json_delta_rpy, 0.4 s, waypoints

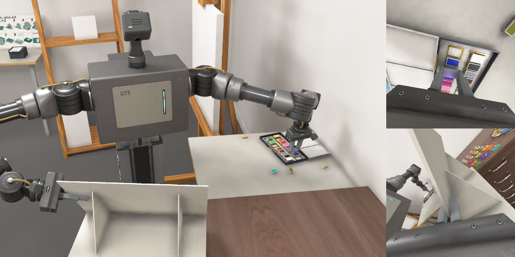R 418 -246 1065, 18 95 -27, 81 -30 -50, 3. L 96 720 835, -12 0 -99, 4 -100 -1, 29. Base. Camera 1306 -180 1798, -82 26 -51, 30 95 0

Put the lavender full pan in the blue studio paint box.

{"right": {"position": {"x": -0.3, "y": -0.4, "z": 0.9}, "rotation": {"roll": 0.9, "pitch": -0.3, "yaw": 0.0}, "grip": 0.00}, "left": {"position": {"x": -2.6, "y": -1.1, "z": 3.7}, "rotation": {"roll": 4.6, "pitch": -7.0, "yaw": -0.4}, "grip": 0.22}}
